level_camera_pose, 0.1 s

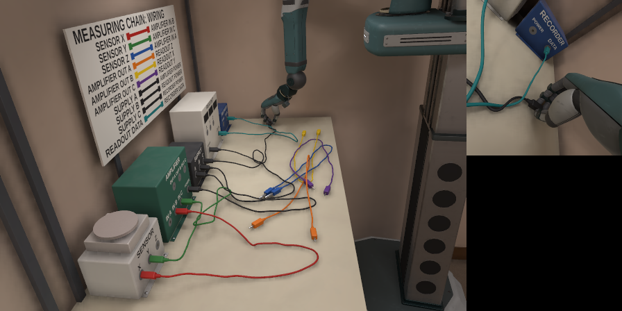R 115 549 1426, 4 98 22, -85 -8 53, 7, tips 16 38 123, 24 61 125, 6 59 124. Base. Camera 567, -4 44 90, 100 9 0
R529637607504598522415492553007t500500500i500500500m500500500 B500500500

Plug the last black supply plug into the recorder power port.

R529638608505597522416492554000t500511496i499493498m500493497
